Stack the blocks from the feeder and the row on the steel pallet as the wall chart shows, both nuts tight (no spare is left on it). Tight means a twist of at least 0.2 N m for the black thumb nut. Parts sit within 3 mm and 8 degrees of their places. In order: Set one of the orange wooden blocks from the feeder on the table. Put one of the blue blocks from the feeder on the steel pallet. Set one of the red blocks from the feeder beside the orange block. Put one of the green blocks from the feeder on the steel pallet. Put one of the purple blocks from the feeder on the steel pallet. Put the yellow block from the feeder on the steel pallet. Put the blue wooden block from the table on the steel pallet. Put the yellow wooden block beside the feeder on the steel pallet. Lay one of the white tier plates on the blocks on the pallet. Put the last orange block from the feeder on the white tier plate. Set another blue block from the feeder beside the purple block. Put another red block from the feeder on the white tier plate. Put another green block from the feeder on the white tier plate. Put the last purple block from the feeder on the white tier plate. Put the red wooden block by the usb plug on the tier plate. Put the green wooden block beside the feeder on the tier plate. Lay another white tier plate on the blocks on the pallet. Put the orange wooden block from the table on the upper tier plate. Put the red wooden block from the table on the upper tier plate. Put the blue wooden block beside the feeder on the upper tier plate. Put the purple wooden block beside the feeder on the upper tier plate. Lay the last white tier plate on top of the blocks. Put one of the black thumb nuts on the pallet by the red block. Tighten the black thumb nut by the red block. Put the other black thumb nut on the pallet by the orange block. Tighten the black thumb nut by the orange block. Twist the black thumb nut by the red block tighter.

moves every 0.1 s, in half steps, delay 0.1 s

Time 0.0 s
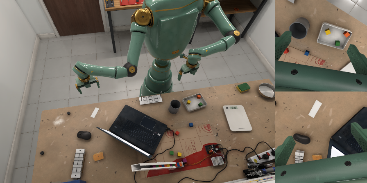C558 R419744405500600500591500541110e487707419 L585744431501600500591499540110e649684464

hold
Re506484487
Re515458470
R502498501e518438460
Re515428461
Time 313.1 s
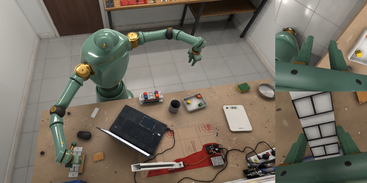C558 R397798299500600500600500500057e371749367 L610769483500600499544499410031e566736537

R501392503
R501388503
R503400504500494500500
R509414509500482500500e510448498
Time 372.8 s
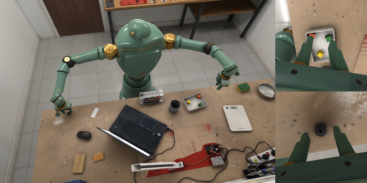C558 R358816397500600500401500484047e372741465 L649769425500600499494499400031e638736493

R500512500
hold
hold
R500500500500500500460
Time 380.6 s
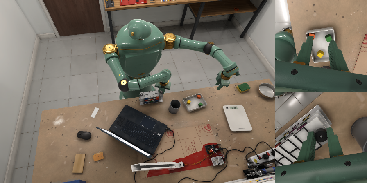C558 R547793430500600500594500465023e476748417 L649769425500600499494499400031e638736493

R498504499500606500500e496502498
R498504499500608500500e498500499
R499504497498608499500
R499504497498606499500e500504500
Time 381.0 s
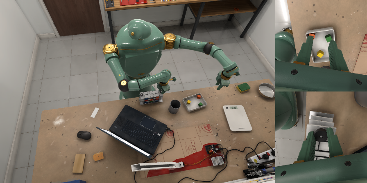C558 R547793429500600500542500409023e476749417 L649769425500600499494499400031e638736493

R499504497500608500500e498498499
R499504497500606500500e498494499
R497504496497606501500
R497504496499606502500e500506500
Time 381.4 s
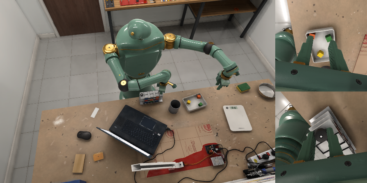C558 R547793429500600500467500406023e476749417 L649769425500600499494499400031e638736493

R497504496500608500500e498500499
R497504496497608501500e498496499
R497504496499608502500e500502500
R497504496500608500500e498502499
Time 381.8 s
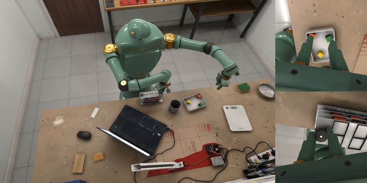C558 R546793429500600500410500456023e476749417 L649769425500600499494499400031e638735493

R497504496499608502500e498500499
R497504496497608501500
R497504496497608501500e496504500
R496504498500606500500e498496499
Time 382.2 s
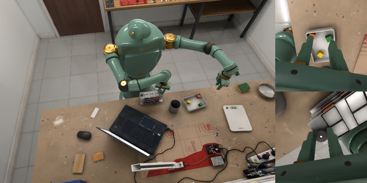C558 R546793430500600500405500532023e476750417 L649769425500600499494499400031e638736493

R496504498500606500500e498498499
R496504498500608500500e498502499
R496504498499608502500
R496506498499608502500
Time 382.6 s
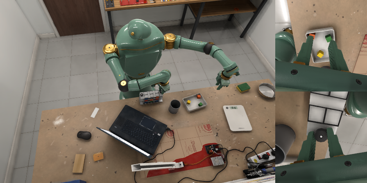C558 R546793430500600500454500589023e476749417 L649769425500600499494499400031e638736493

R496506498500608500500
R498506499500600500500
R498504499500564500500
hold
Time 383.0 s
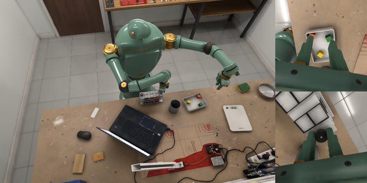C558 R546793430500600500525500597022e477754418 L649769425500600499494499400031e638736493

hold
hold
R498504499500502500515
R498504499499502502512
hold
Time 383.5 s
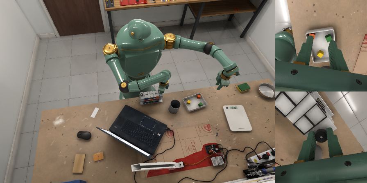C558 R546793430500600500530500596025e477755418 L649769425500600499494499400031e638736493

hold
R500498500498474499500
R500498500501430498500
R500498500500400500500
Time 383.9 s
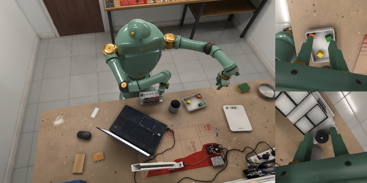C558 R546794430499600500523501597034e477754418 L649769425500600499494499400031e638736493

R499498502500390500500
R499498502500386500500
R500498500500388500500e496476496
R500496500500390500500
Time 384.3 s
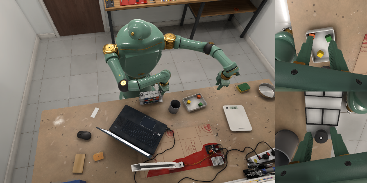C558 R546794430500600500448500585034e476748417 L649769425500600499494499400031e638736493

R500498500500388500500
R500498500500388500500
R499498502500388500500
R500498500500388500500
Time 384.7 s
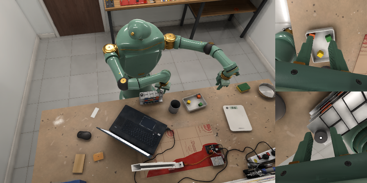C558 R546794429500600499402500520034e475742416 L649769425500600499494499400031e638736493

R500498500500386500500
R501498503500388500500e502482501
R501498503500386500500
R499500502502388501500
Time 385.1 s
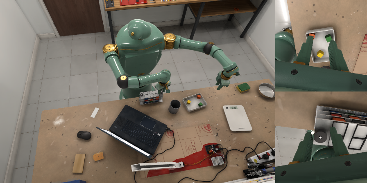C558 R546793429500600499419500441034e475736416 L649769425500600499494499400031e638736493

R500498500500388500500
R502498501500388500500
R499498502500388500500
R499498502500388500500
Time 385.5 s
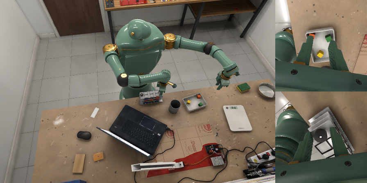C558 R547793429500600500489500401034e476731417 L649769425500600499494499400031e638736493

R499498502500388500500
R499498502500388500500
R499498502502386501500e501490503
R499498502502386501500
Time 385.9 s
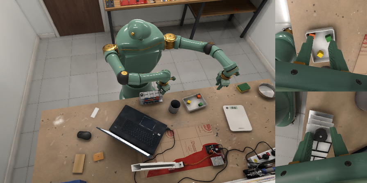C558 R547793429500600500566500425034e476727417 L649769425500600499494499400031e638736493

R499500502500388500500
R499498502500388500500
R499498502500386500500
R497498501500388500500
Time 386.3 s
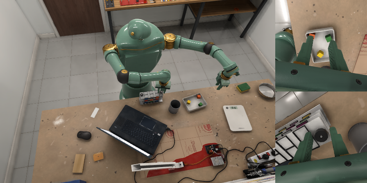C558 R547793430500600500600500498034e476724418 L649769425500600499494499400031e638735493

R497498501500386500500
R498498499500412500500
R499498502500456500500
hold
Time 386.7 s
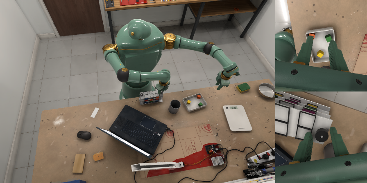C558 R546793430500600500573500568034e476721419 L649769425500600499494499400031e638735493

hold
R500500500500500500466
hold
hold
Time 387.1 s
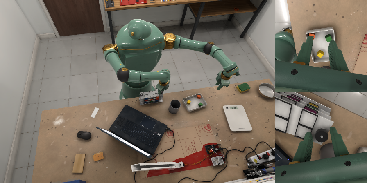C558 R546793430500600500570500571029e477721419 L649769425500600499494499400031e638735493

hold
R498498499500526500500
R498500499500570500500e497510496
R500500500500600500500
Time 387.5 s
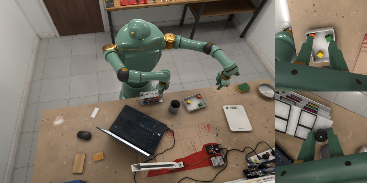C558 R547793430500600500575500567024e477721419 L649769425500600499494499400031e638735493

R500500500500612500500
R500500500500614500500
R498500499500614500500e498518495
R498500499500614500500
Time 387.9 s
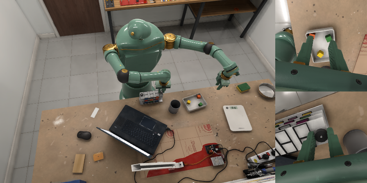C558 R547793430500600500600500496024e477724418 L649769425500600499494499400031e638735493

R498500499500614500500
R498500499500612500500
R498500499500614500500
R496500498500612500500
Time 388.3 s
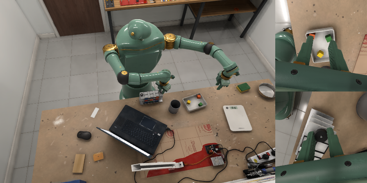C558 R547793430500600500564500423024e476727417 L649769425500600499494499400031e638736493

R496500498500612500500e496524496
R496500498500612500500
R496502498500614500500
R496502498500614500500
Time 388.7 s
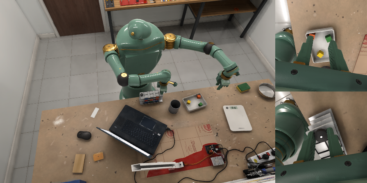C558 R547793429500600500487500401024e476731417 L649769425500600499494499400031e638735493

R496500498500614500500
R496500498500612500500
R496500500500612500500e497530496
R496500500500614500500
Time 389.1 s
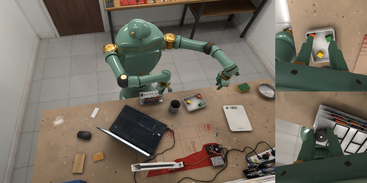C558 R547793429500600500418500443024e476735416 L649769425500600499494499400031e638736493

R496500500500614500500
R497500501500612500500
R497500501500612500500
R497500501500614500500
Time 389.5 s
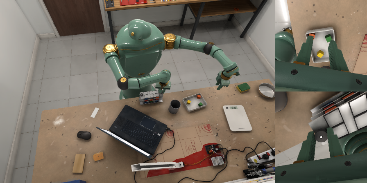C558 R546793429500600500402500522024e475741416 L649769425500600499494499400031e638736493

R496500503500614500500e501534503
R496500503500612500500
R496500503500612500500
R498500504500612500500
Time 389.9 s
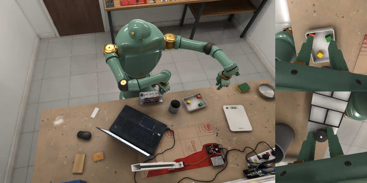C558 R546793429499600500451500587024e476748416 L649769425500600499494499400031e638736493

R498500504500612500500
R498500504500586500500
R498500504500544500500
hold
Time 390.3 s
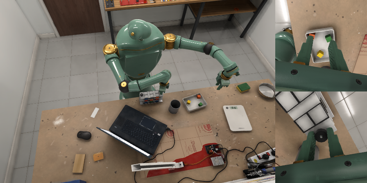C558 R546793430499600500525500597024e477753418 L649769425500600499494499400031e638736493

hold
R496500503498500499514
R496500503498500499510
R499498502500490500500
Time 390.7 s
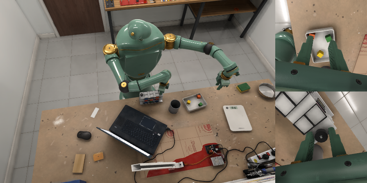C558 R546793430499600500530500595038e477754418 L649769425500600499494499400031e638736493

R500498500500452500500
R500500500500412500500e497482496
R500500500500390500500
R500498500500388500500
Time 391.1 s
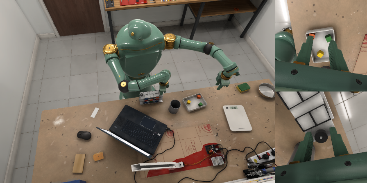C558 R546793430500600500497500600034e476751417 L649769425500600499494499400031e638736493

R500498500500388500500
R500498500500388500500
R500498500500386500500
R500498500500388500500
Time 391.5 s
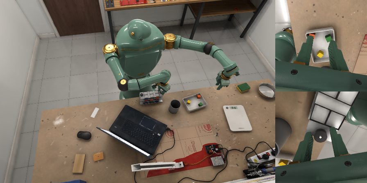C558 R546793429500600500424500566034e475745416 L649769425500600499494499400031e638736493

R500498500500386500500e500478500
R500500500500388500500
R501500503500386500500
R502498501500388500500
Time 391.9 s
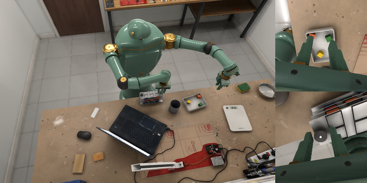C558 R546793429500600500401500488034e475739416 L649769425500600499494499400031e638735493

R500498500500388500500
R499498502500388500500
R499498502500388500500
R499498502500388500500
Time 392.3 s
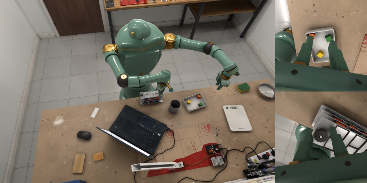C558 R547793429500600499442500419034e476733416 L649769425500600499494499400031e638735493

R499498502500388500500e504486502
R499500502500388500500
R499500502502388501500
R499498502500386500500
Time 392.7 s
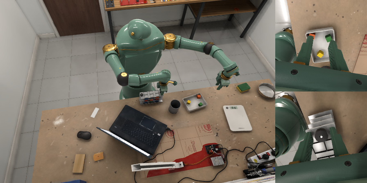C558 R547794429500600499520499402034e476730417 L649769425500600499494499400031e638736493

R498498504500386500500
R498498504500388500500
R499498502500390500500
R500500500500388500500
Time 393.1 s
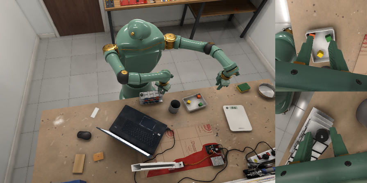C558 R547793430500600500586500449034e476725418 L649769425500600499494499400031e638736493

R498500499502388501500
R499498502500388500500e499492502
R499498502500388500500
R497498501499396502500
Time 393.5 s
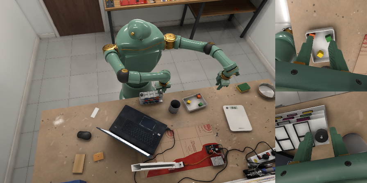C558 R547794430500600500596500529034e476723418 L649769425500600499494499400031e638736493

R498498499499432502500
R499498502500474500500
R499500502
R499500502500502500466
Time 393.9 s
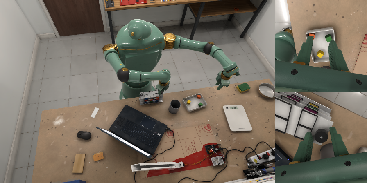C558 R546793430500600500570500572034e477721419 L649769425500600499494499400031e638736493

hold
hold
hold
R500498500500508500500
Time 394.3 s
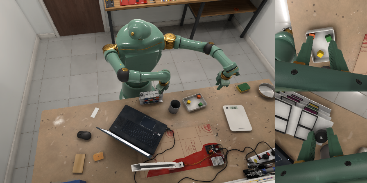C558 R546794430500600500570500571023e477721419 L649769425500600499494499400031e638736493

R500498500500546500500
R502498501500588500500
R502500501500608500500
R502500501500610500500e498520495
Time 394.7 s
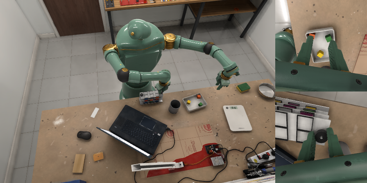C558 R547794430499600500589500545023e477722419 L649769425500600499494499400031e638736493

R500500500500612500500
R500500500500614500500
R498500499498614499500
R498498499500612500500
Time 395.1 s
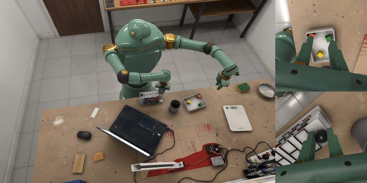C558 R547794430500600500593500465023e477726418 L649769425500600499494499400031e638736493

R498498499500612500500
R496498498500612500500
R496498500500614500500
R496498500500614500500e496522496
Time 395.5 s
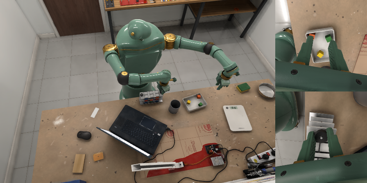C558 R548794429500600500538500407023e476728417 L649769425500600499494499400031e638736493

R496498500500612500500
R495498502500612500500
R495498502500614500500
R495500502502612501500
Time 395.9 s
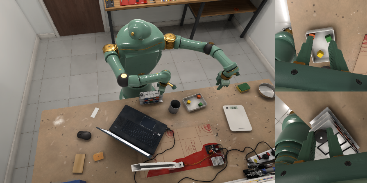C558 R547794428501600500457500410023e476733416 L649769425500600499494499400031e638736493

R495500502502614501500
R494500504500614500500e499530497
R494500504500612500500
R496500504502614501500
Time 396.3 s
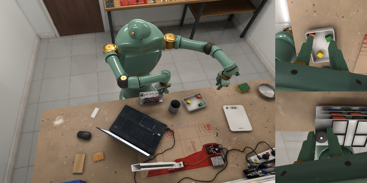C558 R546794429500600499404500471023e475737416 L649769425500600499494499400031e638736493

R496500504502614501500
R496500503500614500500
R498500504500612500500
R498500504500612500500e502536505
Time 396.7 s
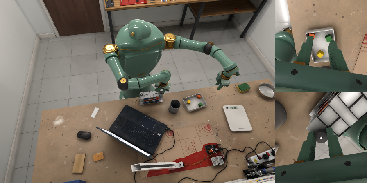C558 R546794429500600499414500552023e475743416 L649769425500600499494499400031e638736493

R498500504501614498500
R498500504501612498500
R498500504501612498500
R501500503500606500500
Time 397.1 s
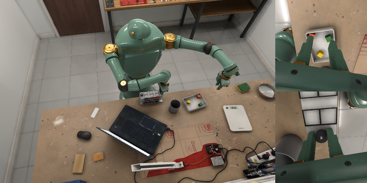C558 R546794430500600499480501598023e476750417 L649769425500600499494499400031e638735493

R501500503500568500500
hold
hold
hold
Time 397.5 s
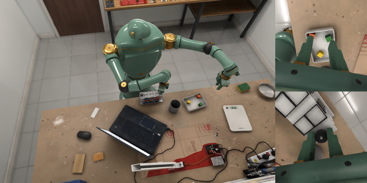C558 R546794430499600500530500595023e477753418 L649769425500600499494499400031e638735493

R499500502500500500514
R500500500501500498511
hold
hold
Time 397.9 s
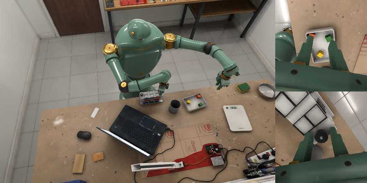C558 R546794430500600500530500595034e476754418 L649769425500600499494499400031e638735493

R499498502500474500500
R499498502499432502500
R500498500499400502500
R500498500500388500500
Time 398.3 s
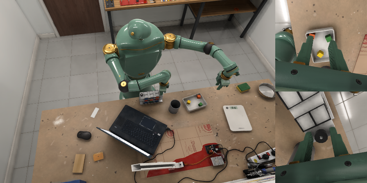C558 R546794430499600500498500600034e476752417 L649769425500600499494499400031e638735493

R498498499501388498500
R498498499500386500500e496476496
R500500500500388500500
R502500501500388500500
